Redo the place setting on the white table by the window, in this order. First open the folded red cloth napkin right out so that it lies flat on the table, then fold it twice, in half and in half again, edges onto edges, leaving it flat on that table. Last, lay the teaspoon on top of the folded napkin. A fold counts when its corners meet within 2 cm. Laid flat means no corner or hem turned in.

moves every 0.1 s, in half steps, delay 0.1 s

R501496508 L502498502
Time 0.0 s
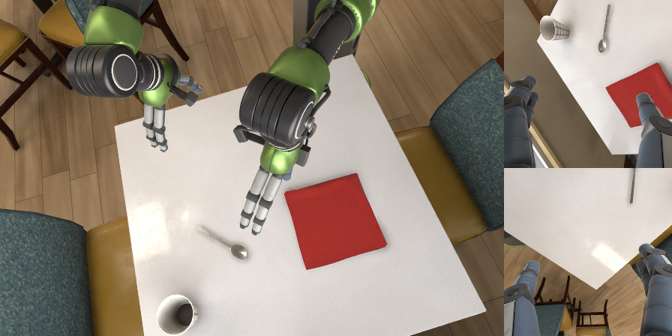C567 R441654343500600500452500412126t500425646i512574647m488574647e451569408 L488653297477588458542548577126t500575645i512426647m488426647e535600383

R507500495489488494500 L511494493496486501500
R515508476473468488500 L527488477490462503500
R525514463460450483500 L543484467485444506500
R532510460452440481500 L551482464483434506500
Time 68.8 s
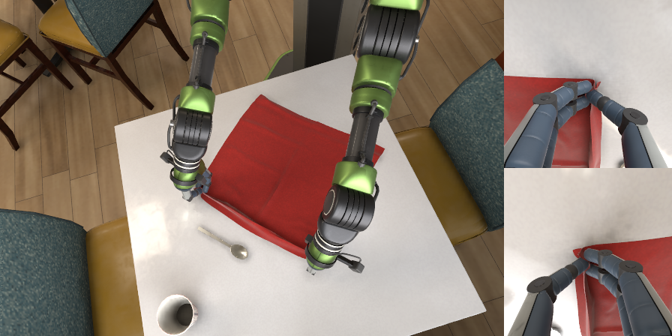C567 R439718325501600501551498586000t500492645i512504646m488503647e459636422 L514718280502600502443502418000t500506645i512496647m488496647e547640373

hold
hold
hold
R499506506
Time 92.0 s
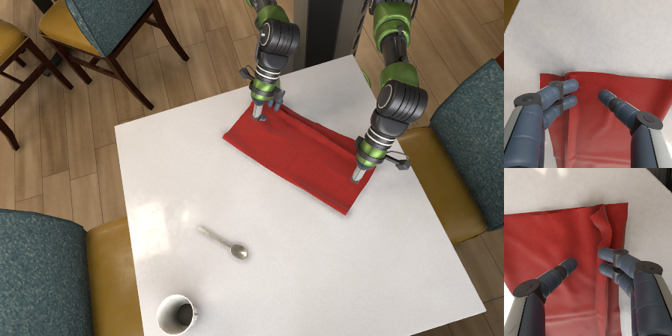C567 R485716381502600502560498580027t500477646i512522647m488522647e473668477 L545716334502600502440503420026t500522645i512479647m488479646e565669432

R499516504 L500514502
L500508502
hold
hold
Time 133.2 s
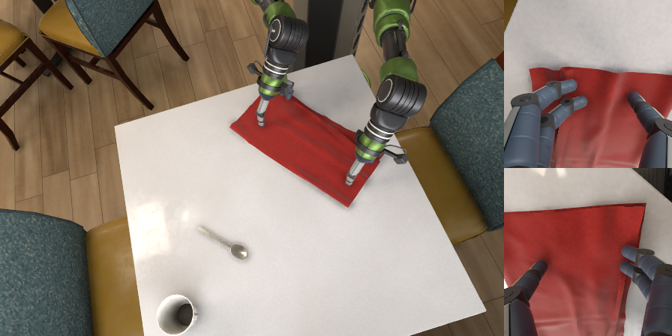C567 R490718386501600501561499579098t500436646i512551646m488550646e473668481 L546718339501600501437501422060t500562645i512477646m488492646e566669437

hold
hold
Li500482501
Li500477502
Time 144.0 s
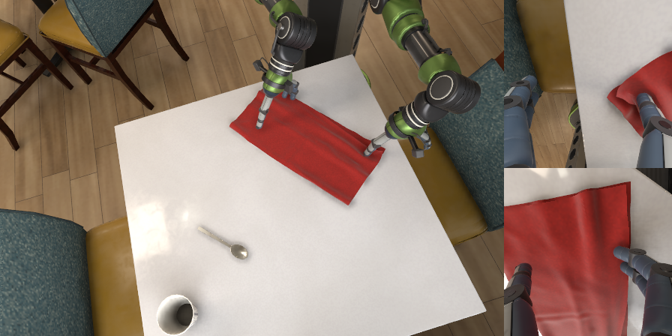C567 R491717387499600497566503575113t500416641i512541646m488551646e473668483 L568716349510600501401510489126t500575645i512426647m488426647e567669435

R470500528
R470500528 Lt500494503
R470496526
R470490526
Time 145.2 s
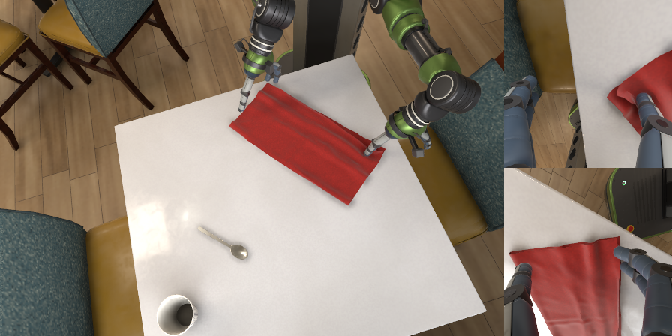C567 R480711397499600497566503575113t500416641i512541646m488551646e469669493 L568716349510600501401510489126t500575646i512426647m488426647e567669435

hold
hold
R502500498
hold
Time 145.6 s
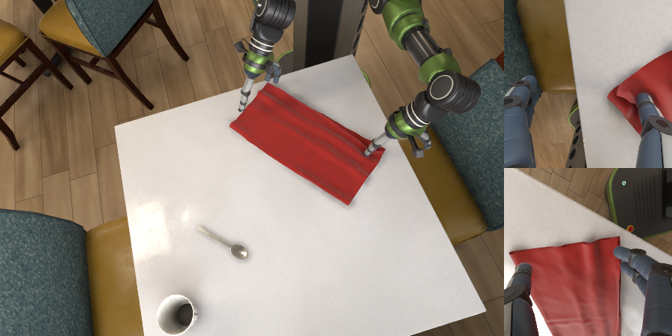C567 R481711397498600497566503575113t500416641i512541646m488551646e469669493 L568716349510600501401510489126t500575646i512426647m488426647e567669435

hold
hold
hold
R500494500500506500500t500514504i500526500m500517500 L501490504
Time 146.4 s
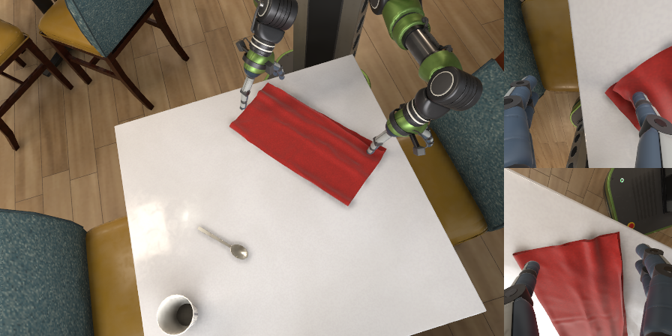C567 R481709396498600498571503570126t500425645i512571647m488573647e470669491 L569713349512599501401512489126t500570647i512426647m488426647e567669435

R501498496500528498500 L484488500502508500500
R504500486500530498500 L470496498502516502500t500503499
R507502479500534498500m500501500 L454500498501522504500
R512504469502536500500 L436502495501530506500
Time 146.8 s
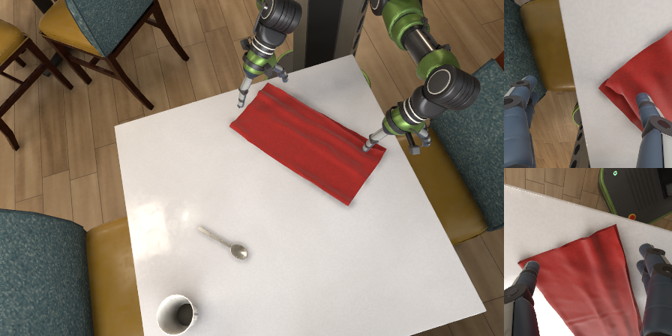C567 R481709395499600498582502557126t500425645i512574647m488573646e471669488 L565711349511599501401512495126t500575645i512426647m488426647e567669434

R513506463502538500500 L424502494503536508500
R516506460500540500500 L416502493503540508500
R516506458500540498500 L412502492503542510500
R516508458500538498500 L410502492501542510500
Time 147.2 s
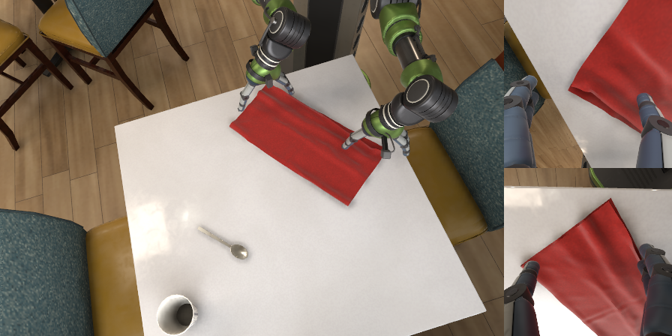C567 R484711387499600499595501533126t500425645i512574647m488574647e475667475 L550712347507600501402507520126t500576645i512426647m488426647e566668428

R516508458500536498500 L410504494501544510500
R516510458500536500500 L410504494501544508500
R514508459500534500500 L414504495501540508500
R510506473500524500500 L440502496501528506500
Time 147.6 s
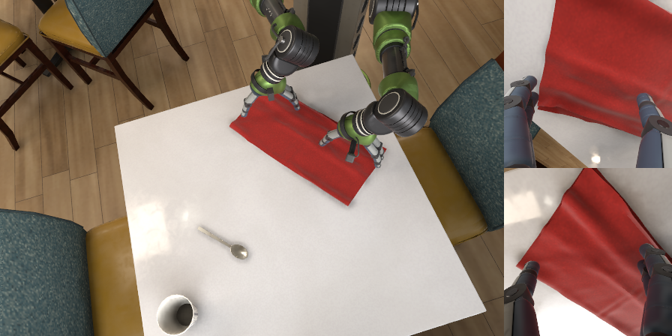C567 R487712379499600500599501511126t500425645i512574647m488574647e479664463 L534713345502600500411502545126t500576645i512426647m488426647e563667422

hold
hold
hold
hold
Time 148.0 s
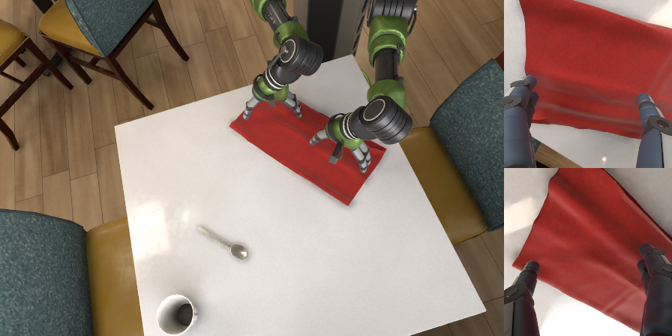C567 R488713377499600500600501506126t500425645i512574647m488574647e480663461 L530713345500600501414500551126t500576645i512426647m488426647e562667420

hold
hold
hold
R498500502
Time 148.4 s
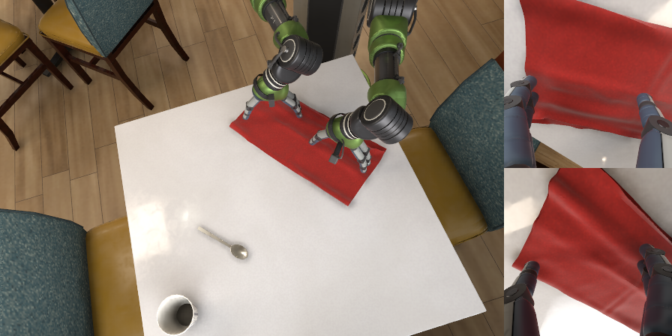C567 R488713377499600500600501506126t500425645i512574647m488574647e479663461 L530713345500600501414500550126t500576645i512426647m488426647e562667420

hold
hold
hold
R499514504500502498500 L498514502
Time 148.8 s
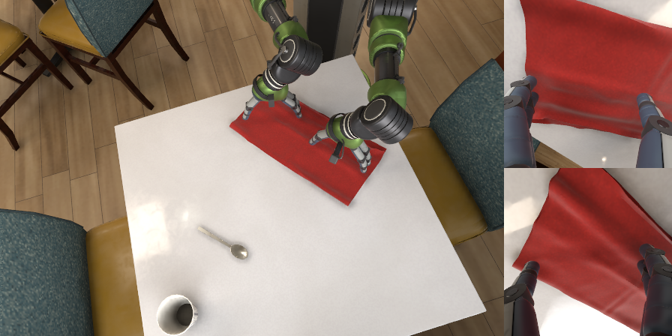C567 R488713377499600500600501506126t500425645i512574647m488574647e479663461 L530713345500600501414500550126t500576645i512426647m488426647e562667420

R501528506 L498528502498500502500
R499532506 L500532502
R497524504500498500500 L500524502
R494512497500492500500 L503512504498494500500
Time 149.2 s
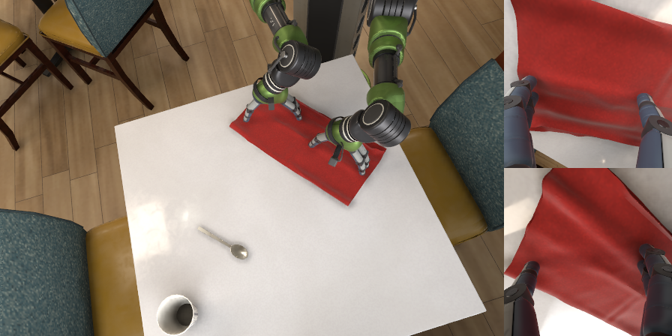C567 R488717378500600500600500505126t500425645i512574647m488574647e479663461 L530717345500600500414500550126t500576645i512426647m488426647e563667420

R490504487500486500500 L505504509498486500500
R481502475500474500500 L508502517500474500500
R475502462500466500500 L511502522500464500500t500499500m500501500
R472502456500458500500m500498500 L511502524500458500500
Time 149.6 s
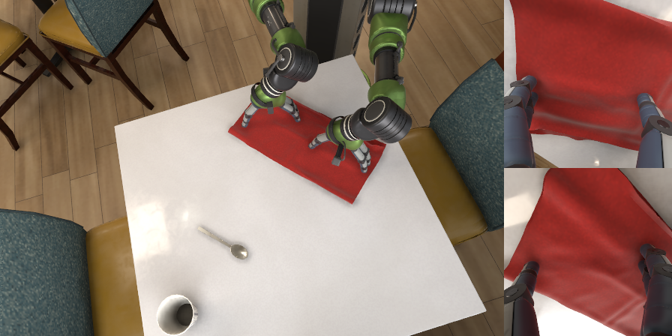C567 R485718374500600500598500518126t500424645i512575646m488575646e479663460 L532718347500600499408500539126t500576645i512426647m488425646e564668425

R474502452500456500500i500498500 L510500528500456500500
R476502450500454500500m500498501 L508500529500456500500t500498501
R479502449498454500500t500501501 L506500529500454500500
R481502447498454500500 L502500531500454500500m500501501
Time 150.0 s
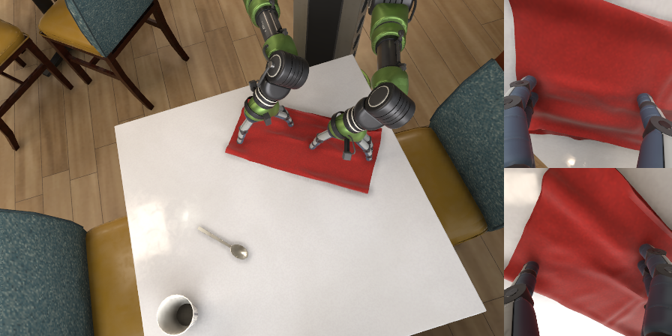C567 R481718365500600501590499544126t500424645i512574646m488575646e478661456 L533718351500600499401500513126t500576645i512426646m488426646e565669434

R483502447498454500500t500502501 L500500530500454500500
R487502446500454500500m500497501 L496502532500456500500
R489502446500456500500t500502501 L494502531500456500500t500499501
R491502446498456500500t500502501m500497501 L490502533500456500500m500502500
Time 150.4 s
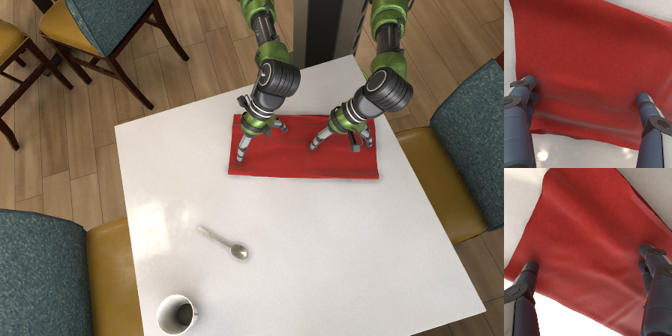C567 R479718355500600501575500567126t500424645i512574646m488574646e477659451 L533718356500600500401500486126t500575645i512426646m488425647e567669443

R495502447498454498500i500500501 L488502531500454500500
R499502447498454498500 L484502532500454500500
R501502448500454498500m500497501 L482502530500454500500
R505502448500454500500i500499500 L478502529500454500500
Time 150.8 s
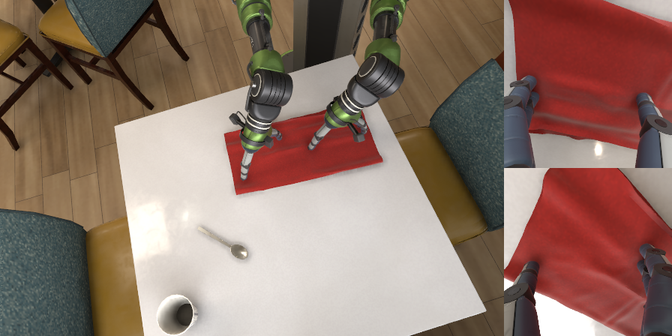C567 R479718346500600501554500584126t500425646i512575647m488574647e476656446 L530718361500600500409500459126t500575646i512426646m488427646e570668451

R507502448500454500500 L476502529500454500500
R508504453500456500500t500502501 L474502527500456500500t500499500
R508502459500462498500m500499501 L476500525498462500500
R506498473500474498500t500502500 L481498518500474500500m500500501
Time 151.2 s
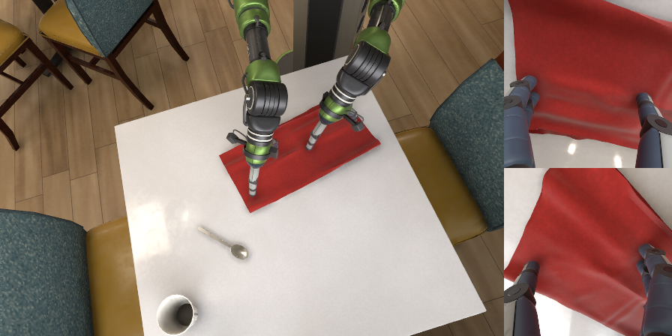C567 R481718337499600501530500595126t500425646i512574647m488574647e476652439 L526718365500600500422500437126t500575646i512426646m488427646e573667456

R504490486500486498500 L490490511
R502470498t500502500 L496468503
R500450500m500500499 L500448502
R500454502t500499500m500501499 L500454502t500501499
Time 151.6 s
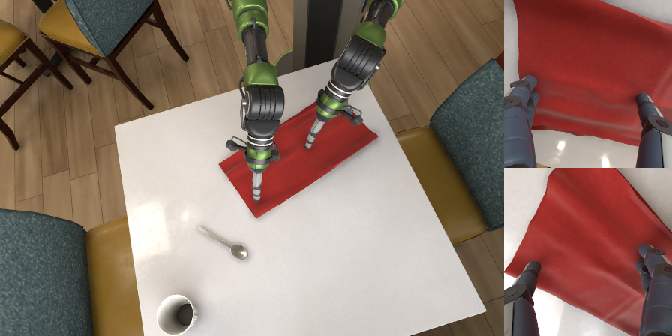C567 R481714335500600501524499597126t500427646i512574647m488572647e476652438 L525714366500600500426500433126t500574646i512426647m488426647e574667456

Rt500498500 Lm500500499
Lt500501500
Rm500501500
Lm500499500
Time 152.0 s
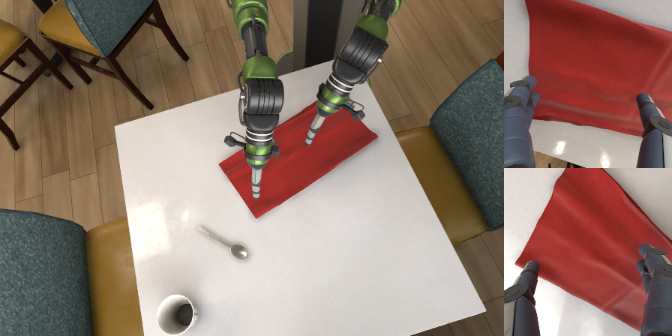C567 R481711335500600501524499597126t500425646i512574647m488574647e476652438 L525711366500600500426500433126t500575645i512426647m488427647e574667456

hold
hold
R500496502
hold
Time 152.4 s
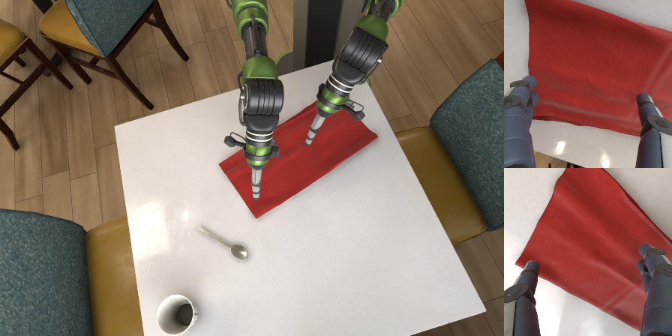C567 R481711335500600501524499597126t500425646i512574647m488574647e476652438 L525711366500600500426500433126t500575646i512426647m488426647e574667456

R500496502
hold
hold
hold
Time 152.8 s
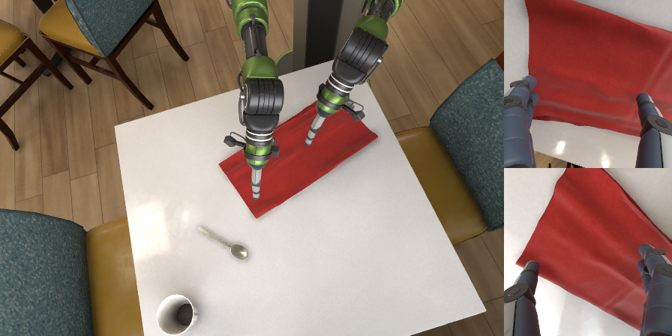C567 R481711335500600501524499597126t500425646i512574647m488574647e476651438 L525711366500600500426500433126t500575646i512426647m488426647e574667456

R499498524500512500500t500508500i500492500m500491500 L502496482500502498500t500491500i500509500m500509500
R498496544500522500500t500512500i500488500m500488500 L503494462500504498500t500488500i500512500m500512500
R498496560500530500500t500510499i500489499m500489499 L503494446500506498500t500490499i500511499m500511499
R502496561500532500500t500510499i500489499m500490499 L501494446500506500500t500490499i500511499m500510499
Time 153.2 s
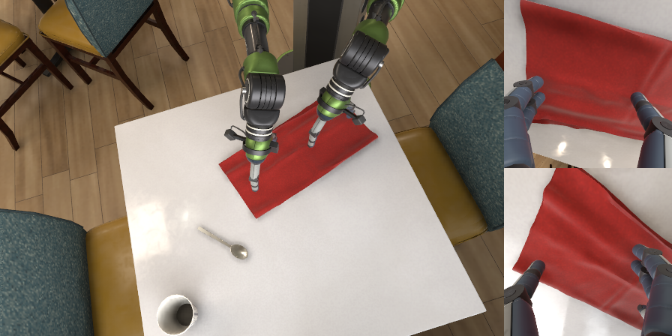C567 R481710341500600501534499594109t500436646i512562647m488562647e476655443 L526710361501600500425501434109t500564646i512438647m488438647e571668451

R506498559500534500500t500511500i500489500m500489500 L497496447500506498500t500489500i500512500m500511500
R511498556500534500500t500512500i500487500m500488500 L491496450500506498500t500488500i500513500m500512500
R517500555502534500500t500512500i500487500m500487500 L484498451500506498500t500488500i500513500m500512500
R521500551502534500500t500511500i500488500m500488500 L480498455500506500500t500489500i500512500m500512500
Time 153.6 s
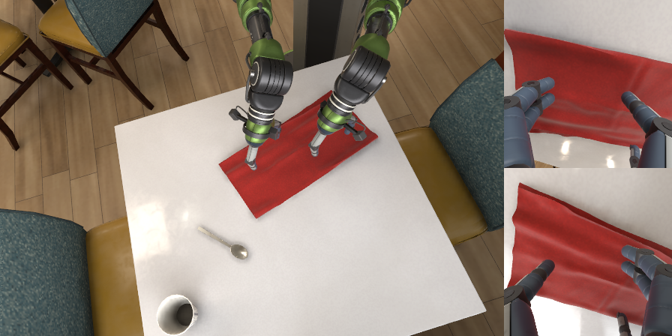C567 R482710350501600500551499586085t500448646i512549646m488550647e476658449 L525710352502600501423502437085t500552646i512451646m488450647e568669444

R524502550502534500500t500511500i500488500m500488500 L478500457500506500500t500488500i500512500m500512500
R528502550502534500500t500512500i500488500m500488500 L473502460500506500500t500488500i500512500m500512500
R530504548502534500500t500512500i500488500m500488500 L469504462500508500500t500488500i500512500m500512500
R534506547502534500500t500512500i500488500m500488500 L467506463500508500500t500488500i500512500m500512500
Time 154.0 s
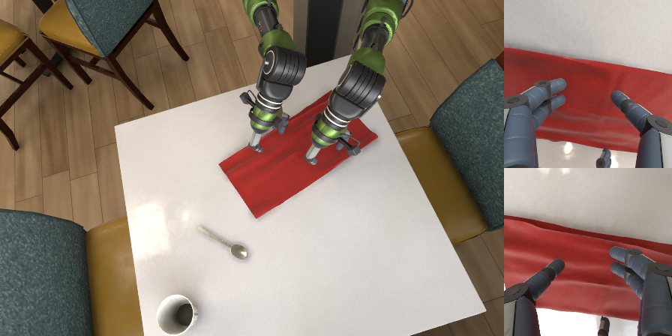C567 R487711359501600501570499572053t500464646i512533647m488534647e478661455 L520711343502600501420502440052t500536646i512467646m488466647e564669433

R536508545502534500500t500505500i500499500m500497500 L463506463500506498500t500498500i500501500m500501500
R537508541500532498500t500509498i500493499m500493499 L462508467500506498500t500490498i500507499m500507499
R526506530500522500500t500504500i500497500m500497500 L473504478t500496500i500503500m500504500
Rt500508498i500494499m500494499 Lt500495500i500504500m500505500
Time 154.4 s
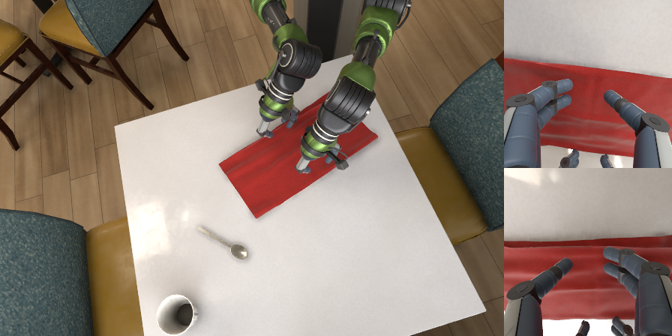C567 R493712366502600501582498557035t500474645i512526646m488526646e480662458 L514712337503600502418504443035t500526645i512474646m488473646e560668425

Rt500518494i500486496m500486496 L496498499498500502500t500494499i500504499m500505499
Rt500503500i500498500m500498500 Lt500484495i500512497m500512497
Rt500495502i500503501m500503501 Lt500501500i500500501m500501500
R500500502t500489503i500507502m500507502 L500500502
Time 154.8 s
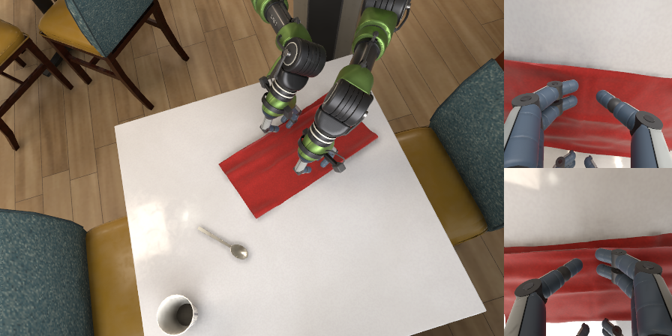C567 R493712367501600501583498556024t500480644i512521645m488521645e481662458 L514712337502600501418503443018t500517643i512481645m488481645e560668425

R500508500500500498500 L500508502m500495502
R500516498501500496500 L500516502i500498500
R500522498 L500522502
R500522500 L500522502
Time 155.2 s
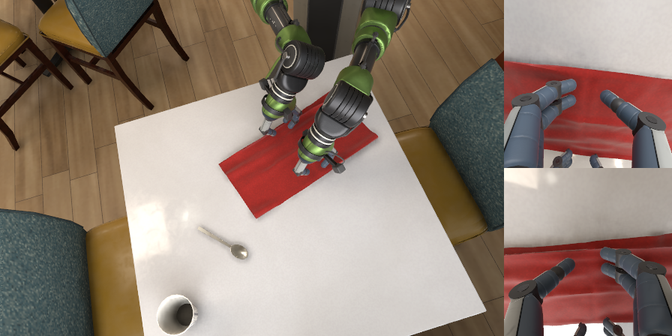C567 R494715366503600502583497556034t500474645i512524646m488525646e480662458 L514715337502600501418503443031t500525645i512476647m488476647e561668425

R502522500 L500522502
R502520502 L500520502
R500514502 L500514502
Rt500500501
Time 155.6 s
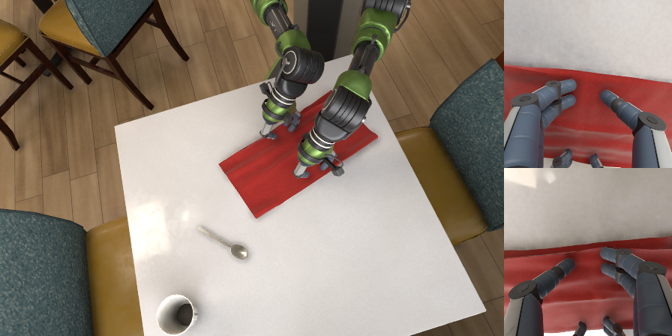C567 R494718366503600501583497556034t500474645i512524646m488525646e481662458 L514718337502600501418502443031t500524645i512476646m488476647e561668426

Lt500501501
Rt500501500i500499500m500499500
Rt500504499i500496499m500496499
Rt500506499i500495499m500495499 Lt500498501i500504500m500504500
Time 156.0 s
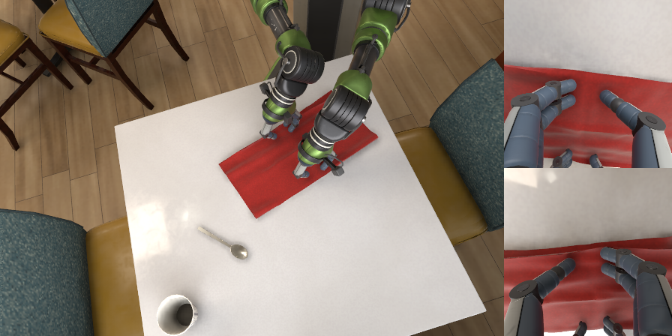C567 R494718366502600501583498556031t500476644i512524646m488524646e481662458 L514718337502600501418502443031t500524645i512476646m488476647e561668425

Rt500510498i500492498m500492498 Lt500496501m500505500
Rt500511497i500490498m500490498 Li500504500m500505500
Rt500510497i500491498m500491498 Lt500496500i500505500m500505500
Rt500507498i500492499m500492499 Lt500495500m500505500
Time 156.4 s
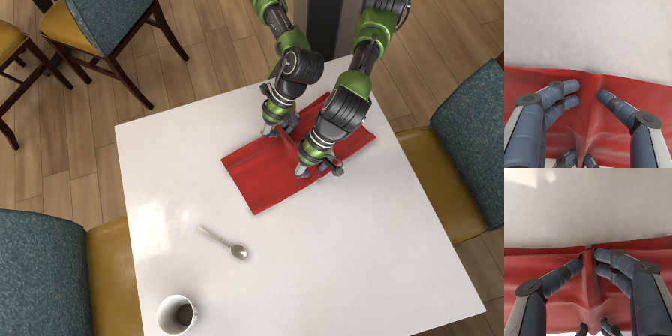C567 R494718366503600501583497556009t500488641i512513644m488514644e480662458 L514718336502600500418502443022t500520645i512481646m488481647e561668425

Rt500505499i500494499m500494499 Li500505500m500505500
Rt500505499i500495499m500495499 Lt500496500i500505500m500505500
Ri500496500m500496500 Lt500496500m500505500
R500500502t500504500i500496500m500496500 Li500504500m500504500
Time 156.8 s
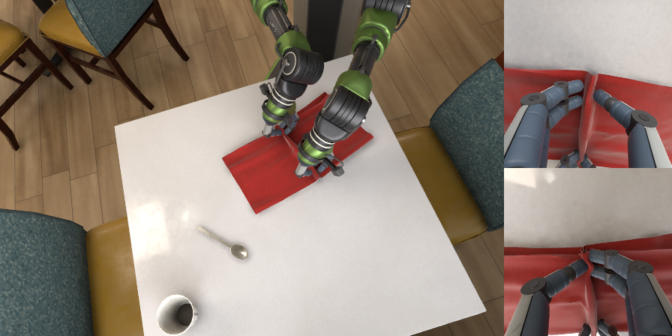C567 R494719366503600502582497556000t500493640i512508643m488508643e480662458 L514718336502600501418502443010t500514645i512487646m488488646e561668425

L501506504t500497500i500504500m500504500
Rt500505499i500496499m500495499 Lt500497501i500504501m500504501
Rt500506498i500495499 Lt500497501i500504501m500504501
Rm500494498 Lt500497501i500504501m500504501
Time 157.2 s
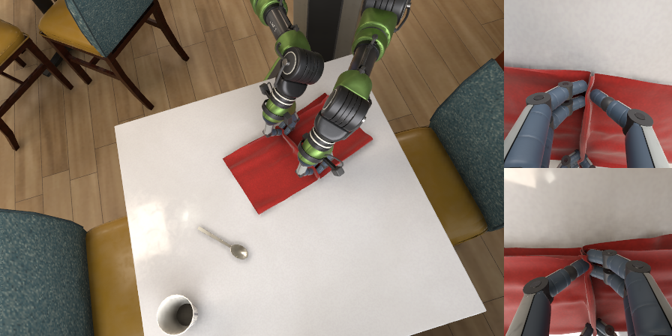C567 R494718366503600501583497556000t500493641i512507644m488508644e480662458 L514718337502600501418502443001t500510645i512492647m488492647e561668425

Lt500496500i500505500m500505500
Rt500506498i500494498 Lt500495500i500506500m500505500
Lt500499500i500506500m500506500
Lt500495498i500504498m500504498
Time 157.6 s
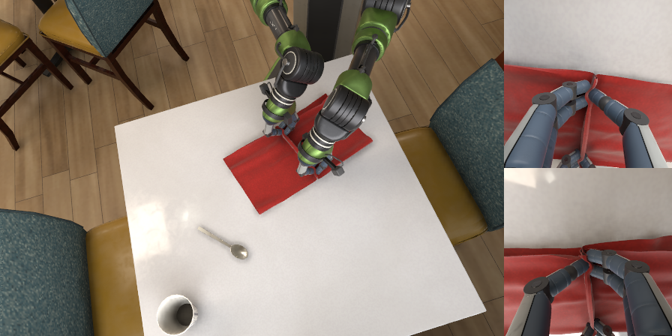C567 R494718366503600502583497556000t500493642i512507644m488508644e480662458 L514717337502600501418502443000t500509646i512495648m488495648e561668425

Rt500507497m500493498 Lt500488495i500509496m500509496
Lt500483492i500513494m500513494
Lt500482492i500514494m500514494
Lt500483492
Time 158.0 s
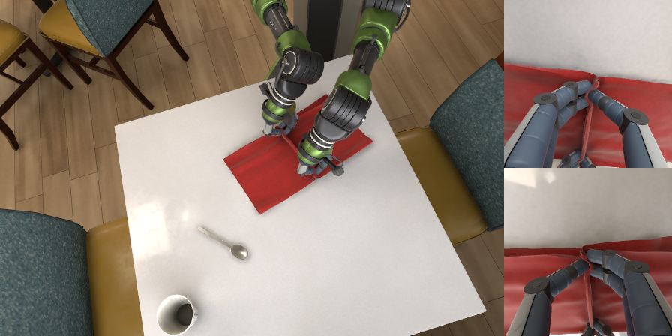C567 R494718366503600502583497556000t500493642i512507644m488507644e480662458 L514718337502600501418502443000t500508646i512496647m488496647e561668425

hold
hold
hold
hold
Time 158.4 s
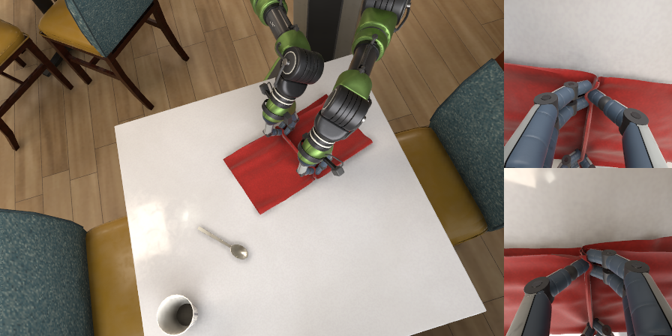C567 R494718366503600501582497556000t500493642i512507644m488507645e480662458 L514718337502600501418502443000t500508646i512496647m488496647e561668425

hold
hold
hold
hold
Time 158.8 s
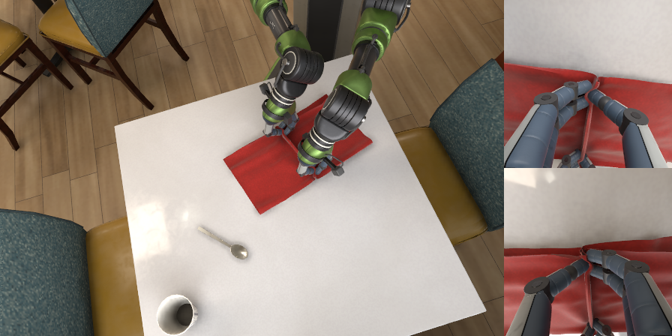C567 R494718366503600501582497556000t500493642i512507644m488507645e480662458 L514718337502600501418502443000t500508646i512496647m488496647e561668425

hold
R500502502
R500496502 L502500502
R500486502 L502492502
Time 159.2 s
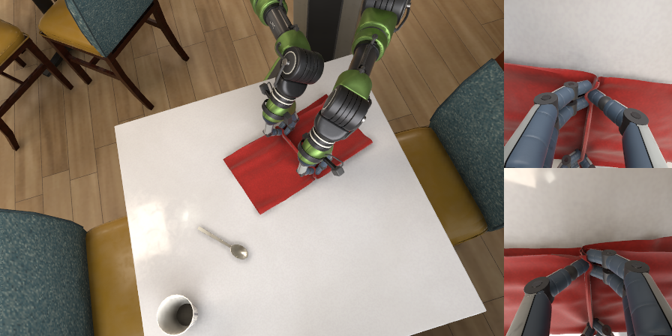C567 R494718366503600502583497556000t500493642i512507644m488507645e480662458 L514718337502600501418502443000t500508646i512496647m488496647e561668425

R500472502 L502476502
R500462502i500493498 L500464502
R499470504 L499468504
Rt500507497m500493497
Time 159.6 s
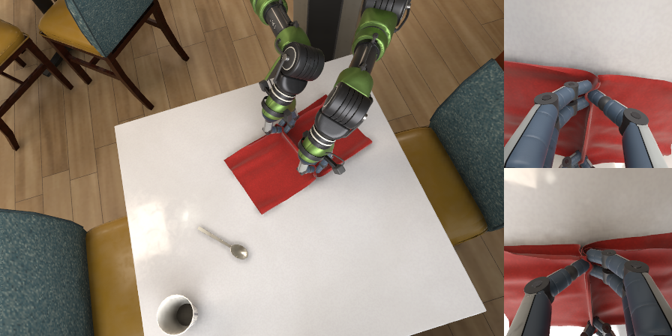C567 R494713366503600501582497556000t500494642i512506645m488507645e480662458 L514713337502600501418502443000t500508646i512496647m488496647e561668425

Rm500492497
hold
Rt500508497i500493497
hold
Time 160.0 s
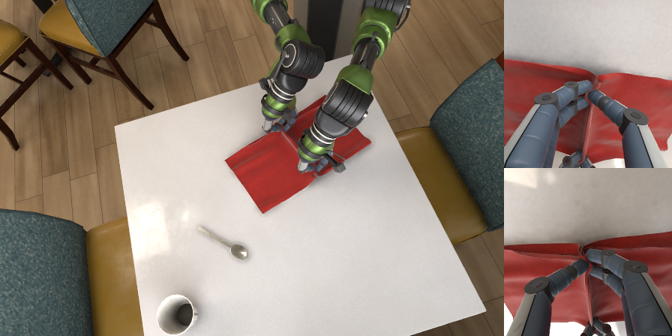C567 R494713366503600502582497556000t500493642i512506645m488507645e480662458 L514713337502600501418503443000t500508646i512496647m488496647e561668425

hold
R496466499t500511494i500490495m500489495 L496468497500500502500t500480490i500515492m500515492
R491436495500500502500t500520488i500483491m500482491 L489436494t500472482i500522487m500523487
R481412489497500504500t500523486i500480489m500479489 L481412489497500504500t500469480i500525485m500525485
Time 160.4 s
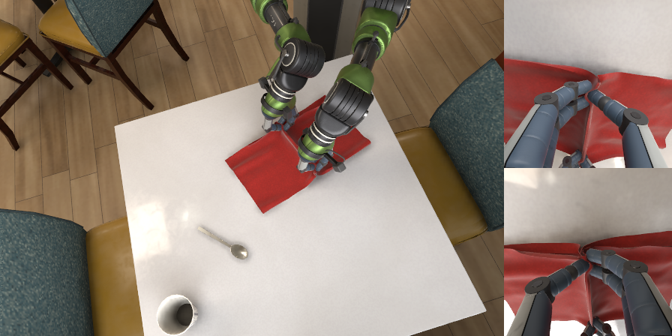C567 R493708366503600501582497556000t500494642i512506645m488507645e481661457 L513708336501600501418502443000t500508645i512497647m488496647e560667424

R476410487 L476410487497500504500t500469479i500525485
R464410483497498504500 L468408484497498504500
R455410478497496504500 L460408481497496504500
R441408472497494504500 L449408477497492504500
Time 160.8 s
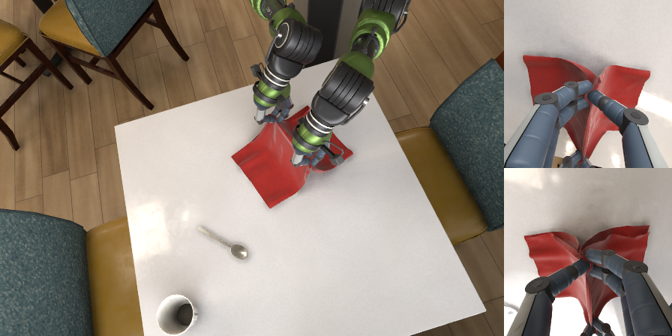C567 R488692362500600500582500557000t500495642i512506645m488506645e480660453 L508692333499600499418499443000t500507645i512497647m488497647e557666418

R432410469497492504500 L441410474497490504500
R422414463497490506500 L433414471497488504500
R416420463497488506500 L430420468497488504500
R417430461497488506500 L428430468497492504500
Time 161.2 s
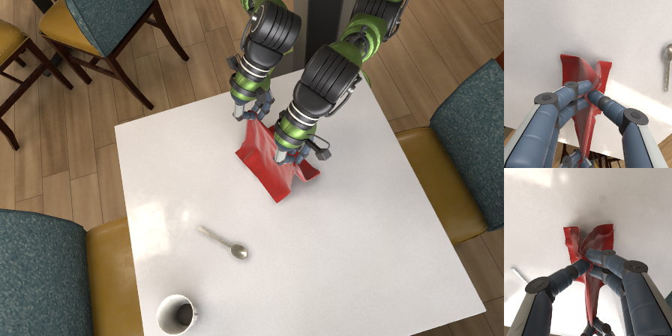C567 R475677355498600498578503562000t500495642i512506645m488506645e477656446 L497677327497600498422496437000t500507645i512497647m488497647e549662407

R418442463497490504500 L429440470496496503500
R420450463496490503500 L431448471496498503500
R422454463496492503500 L431456471496500503500
R422460463495492505500 L430460468496502503500
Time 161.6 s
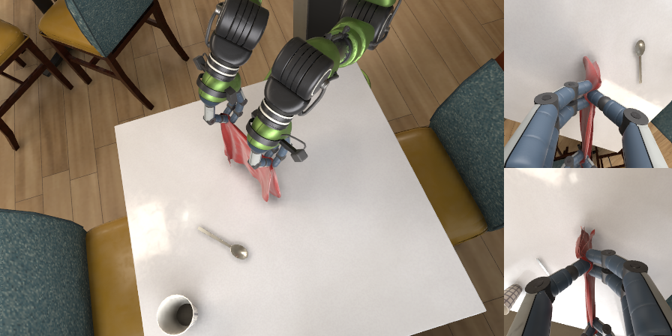C567 R461668348496600496574505567000t500495642i512506645m488506645e472652439 L485668321495600496423494436000t500507645i512497647m488497647e541656399

R422466463495492505500 L430466468496504503500
R420472463496492503500 L428472468496506503500
R424478466496492503500 L431478471496508503500
R447486477 L452486481496506503500
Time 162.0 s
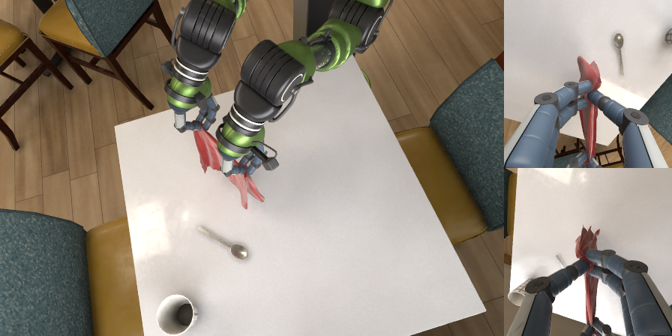C567 R447663341494600494571508570000t500495642i512506645m488506645e467648433 L472663315494600494422491439000t500507645i512497647m488497647e533650392

hold
R494496499
hold
L502498502
